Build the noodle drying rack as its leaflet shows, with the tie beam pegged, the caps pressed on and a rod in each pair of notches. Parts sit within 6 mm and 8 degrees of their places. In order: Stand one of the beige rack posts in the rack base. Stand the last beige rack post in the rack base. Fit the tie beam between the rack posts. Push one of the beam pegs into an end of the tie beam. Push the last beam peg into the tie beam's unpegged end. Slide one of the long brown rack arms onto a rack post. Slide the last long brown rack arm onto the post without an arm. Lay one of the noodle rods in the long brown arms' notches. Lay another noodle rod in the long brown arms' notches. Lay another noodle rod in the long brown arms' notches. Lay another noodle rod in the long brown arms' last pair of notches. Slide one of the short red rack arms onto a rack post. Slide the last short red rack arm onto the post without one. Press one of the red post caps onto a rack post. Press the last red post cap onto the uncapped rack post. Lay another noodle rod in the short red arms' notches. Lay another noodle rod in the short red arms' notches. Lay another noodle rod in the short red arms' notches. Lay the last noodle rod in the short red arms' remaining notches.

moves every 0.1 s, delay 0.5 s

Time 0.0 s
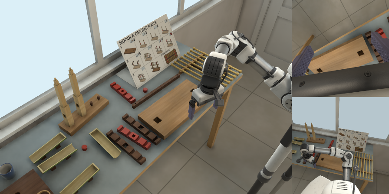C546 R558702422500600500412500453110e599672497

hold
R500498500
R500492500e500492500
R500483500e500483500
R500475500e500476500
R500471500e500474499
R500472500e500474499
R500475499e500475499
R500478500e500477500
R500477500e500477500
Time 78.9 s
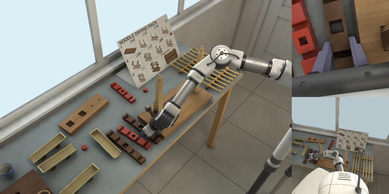C546 R500772450464586536568498573033e581679482

R500500500500500500514
R500500500500500500508
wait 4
R501500502500500500492
R501497501499500501500
R500492498498500501511
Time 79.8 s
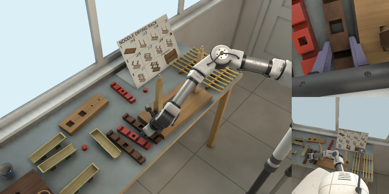C546 R500772450464586536568498573037e582679481

R499483500
R497476503500500500514
R496474505500500500500
R497478504
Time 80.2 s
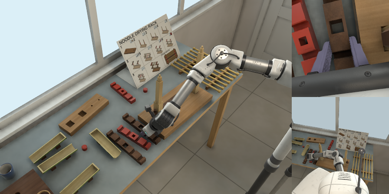C546 R500772451464586536568498573034e582679482

R498487502
R499495501
hold
hold
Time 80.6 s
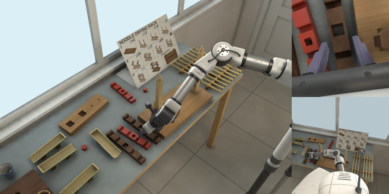C546 R499764451463586534568500573048e583674484

hold
hold
hold
R500501499
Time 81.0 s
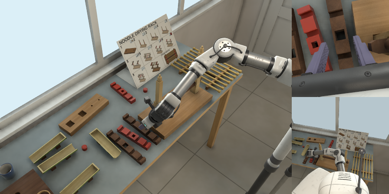C546 R499760452463587534568500573048e584672485

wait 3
R500508498
R500515496
R501520495
R502518496
R503515497
R502511498
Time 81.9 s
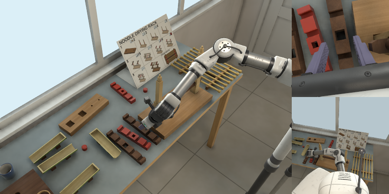C546 R499761451463586534568500573048e583673484

R501506499
hold
hold
R500500500500500500489
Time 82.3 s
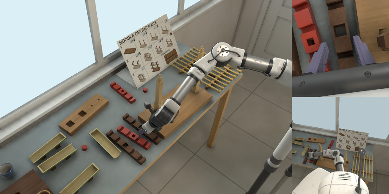C546 R499768450463587534568500573048e582677483

hold
hold
hold
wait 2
R500501500
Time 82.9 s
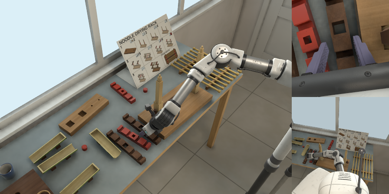C546 R500770449463586534568500573048e582678482

R501504500
R501507500
R502508500
R501508499
R501505499
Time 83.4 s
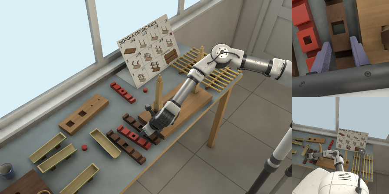C546 R500770449463586534568500573037e582678482

hold
hold
R500500500500500500463
hold
